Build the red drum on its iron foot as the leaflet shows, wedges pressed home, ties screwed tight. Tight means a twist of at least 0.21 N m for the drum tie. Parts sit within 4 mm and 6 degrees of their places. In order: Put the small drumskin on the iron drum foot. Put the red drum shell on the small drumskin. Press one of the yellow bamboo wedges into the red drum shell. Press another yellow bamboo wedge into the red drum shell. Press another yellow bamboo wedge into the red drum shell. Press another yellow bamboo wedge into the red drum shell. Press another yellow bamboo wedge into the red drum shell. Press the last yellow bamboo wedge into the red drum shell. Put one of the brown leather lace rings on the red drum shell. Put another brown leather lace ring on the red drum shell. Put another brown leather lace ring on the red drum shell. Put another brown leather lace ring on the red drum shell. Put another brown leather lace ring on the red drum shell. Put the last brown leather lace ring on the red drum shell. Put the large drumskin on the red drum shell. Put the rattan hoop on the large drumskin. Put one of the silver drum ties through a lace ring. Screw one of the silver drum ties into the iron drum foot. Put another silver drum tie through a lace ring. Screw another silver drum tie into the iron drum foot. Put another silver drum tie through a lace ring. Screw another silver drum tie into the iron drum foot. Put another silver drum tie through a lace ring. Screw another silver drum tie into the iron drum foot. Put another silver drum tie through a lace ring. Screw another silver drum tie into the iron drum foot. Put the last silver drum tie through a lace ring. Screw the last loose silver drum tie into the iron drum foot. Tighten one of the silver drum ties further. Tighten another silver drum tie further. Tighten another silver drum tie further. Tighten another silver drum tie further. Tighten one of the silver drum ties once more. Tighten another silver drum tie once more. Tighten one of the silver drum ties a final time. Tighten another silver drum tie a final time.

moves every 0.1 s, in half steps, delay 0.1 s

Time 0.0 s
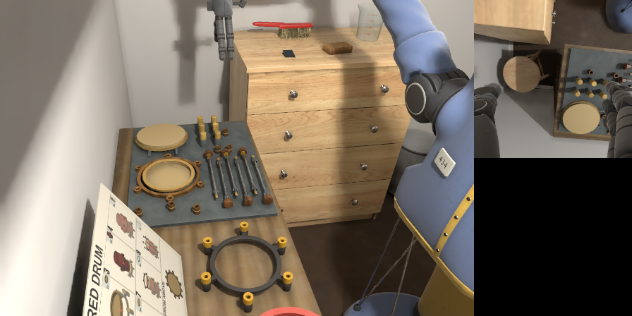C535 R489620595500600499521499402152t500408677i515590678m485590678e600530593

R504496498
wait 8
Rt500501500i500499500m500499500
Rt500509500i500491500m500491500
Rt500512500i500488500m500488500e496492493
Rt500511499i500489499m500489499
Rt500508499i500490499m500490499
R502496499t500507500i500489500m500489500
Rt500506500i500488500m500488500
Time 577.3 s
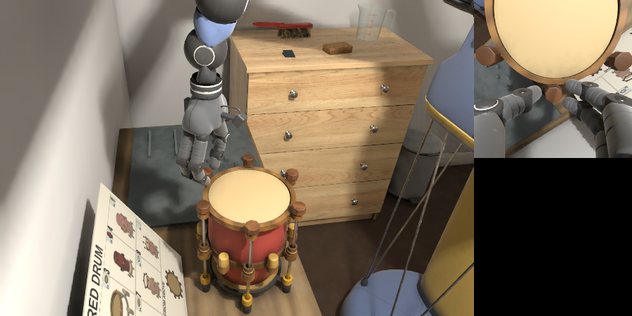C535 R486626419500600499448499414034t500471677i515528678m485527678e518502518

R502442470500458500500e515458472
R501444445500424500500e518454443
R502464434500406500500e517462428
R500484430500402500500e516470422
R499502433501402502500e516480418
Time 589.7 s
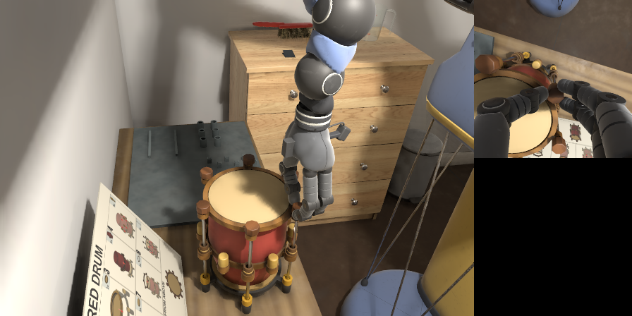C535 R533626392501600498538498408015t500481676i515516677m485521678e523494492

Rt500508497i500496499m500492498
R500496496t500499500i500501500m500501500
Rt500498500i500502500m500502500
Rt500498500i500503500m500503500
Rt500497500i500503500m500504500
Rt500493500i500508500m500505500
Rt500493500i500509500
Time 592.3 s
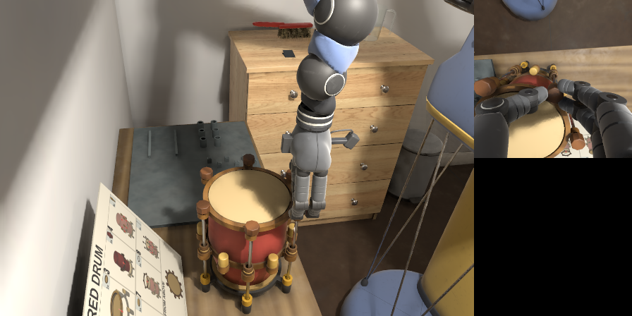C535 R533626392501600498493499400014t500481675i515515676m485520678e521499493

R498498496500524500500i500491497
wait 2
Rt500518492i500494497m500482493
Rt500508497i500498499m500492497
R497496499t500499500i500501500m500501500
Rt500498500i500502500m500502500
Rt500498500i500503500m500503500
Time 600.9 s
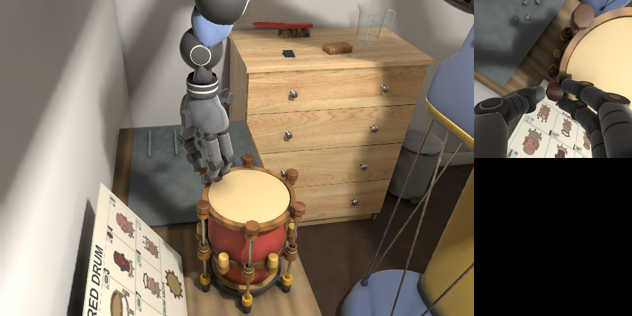C535 R485626419501600498565498424017t500480676i515521678m485518678e521494514

R506498499500582500500i500487496m500488495e488532511
R508496498500590500500t500513495i500489497m500490496
R505496497500580500500t500516493i500489496m500487495
R503498496500558500500t500518492i500489496m500484494e492524502
R503498496500530500500t500520491i500489495m500482493
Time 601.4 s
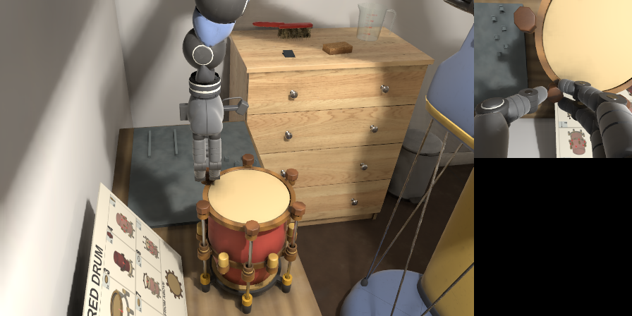C535 R486626419500600498502498400015t500480675i515516676m485519677e519501517

Ri500490496
Ri500491496
hold
R500496496t500513495i500494498m500487496
Rt500503499i500499499m500497499
Rt500499500i500501500m500501500
Rt500498500i500503500m500502500
Rt500498500i500503500m500504500
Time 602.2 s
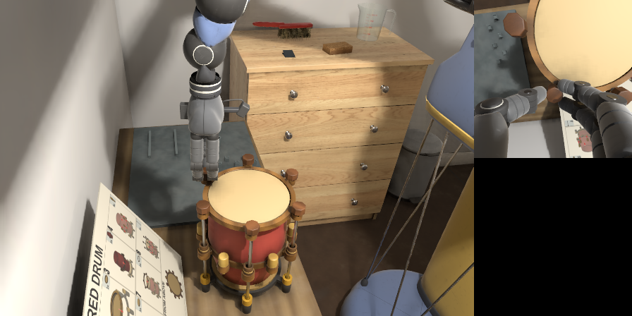C535 R486626419500600498499498400018t500478676i515517677m485520678e519501517

R502496499t500496500i500506500m500506500
Rt500485500i500517501m500514500
Rt500477500i500524501m500521500
Ri500521501m500519500
Rm500512500
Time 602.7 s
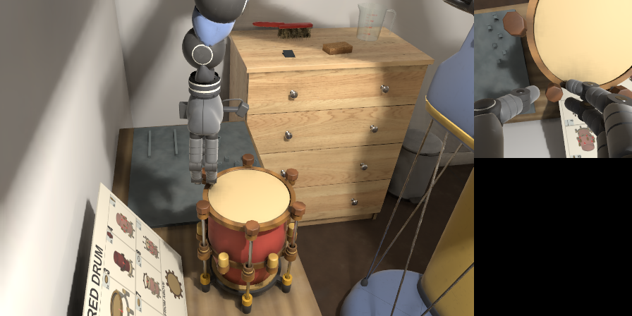C535 R485626419500600498498498400055t500460676i515537678m485537678e519501518

Rt500497500
hold
R504492498
R511470499
R527452504
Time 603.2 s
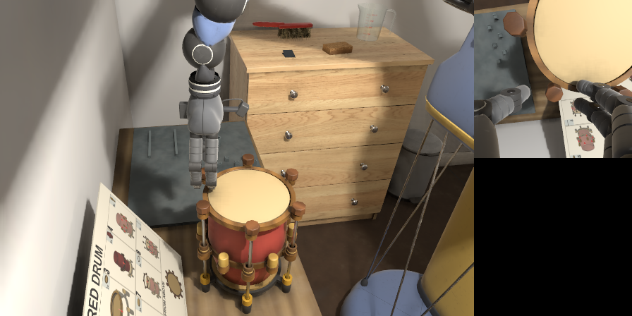C535 R486625419500600498499498400069t500454676i515545678m485545678e519500518

R563456513e511474526
R592470518e510478533
R603478521e508484534
R606480522e508486534
R605478520e508488529
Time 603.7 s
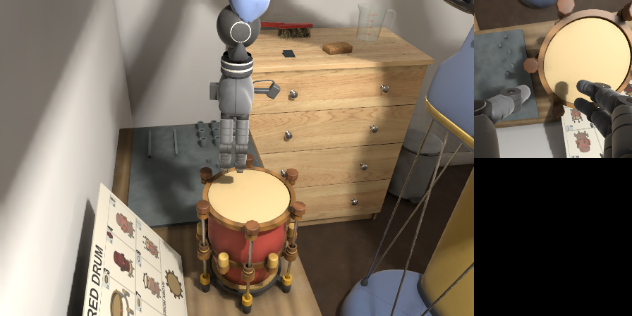C535 R505616423499600498499498400069t500454676i515545678m485545678e523492527

R607478520e508488525
R607478520e509486522
R608478521e508486520
R606478522e508486516
R599482521e508488512
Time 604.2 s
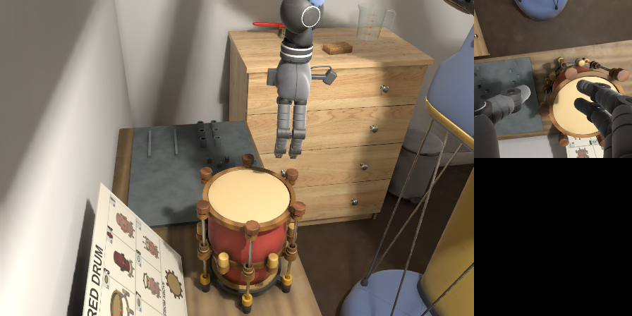C535 R533610429499600498499498400069t500454676i515545678m485545678e526487533

R577486514
R554488508
R528492502
R509498500
hold
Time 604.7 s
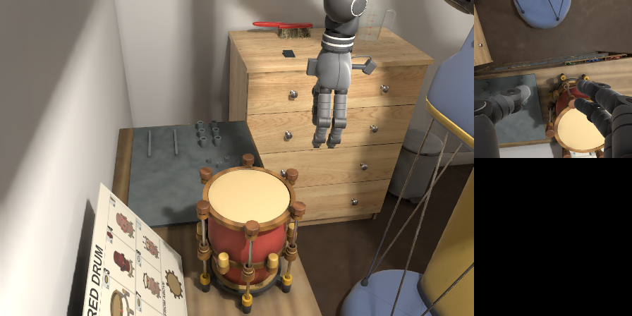C535 R548608432500600498499498400069t500454676i515545678m485545678e527485533

hold
hold
hold
hold
hold
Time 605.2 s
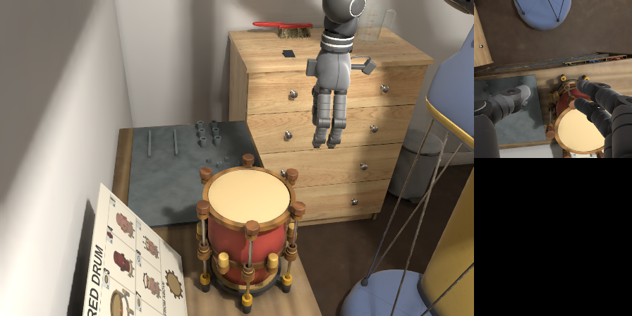C535 R548608432501600498499498400069t500454676i515545678m485545678e527485533

hold
hold
hold
hold
hold
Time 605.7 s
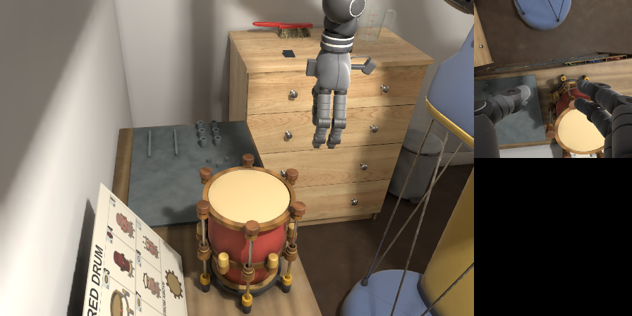C535 R548608432501600498499498400069t500454676i515545678m485545678e527486533

done
